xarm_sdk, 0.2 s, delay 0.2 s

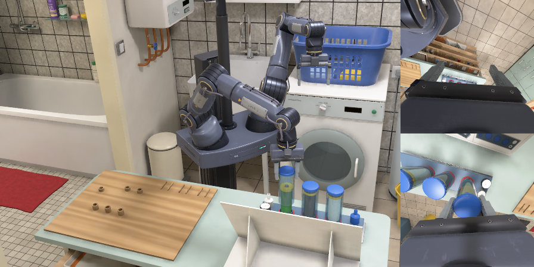R 576 -104 198, 0 0 -100, -50 -87 0, 57. L 248 281 353, 16 -11 -98, 56 83 0, 110. Base. Camera 1698 -949 1125, -80 37 -47, 46 89 -8
right.set_servo_cartesian([576.2, -104.0, 197.9, -179.9, 0.2, -29.8])
right.set_gripper_position(444)
left.set_servo_cartesian([247.8, 280.9, 352.7, -180.0, 11.5, 145.7])
left.set_gripper_position(850)
base.move(0.0, 0.0, 0.0)

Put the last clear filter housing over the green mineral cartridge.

right.set_servo_cartesian([576.4, -104.0, 179.1, -179.9, -0.2, -12.6])
right.set_gripper_position(374)
base.move(-0.1, -0.1, 0.0)
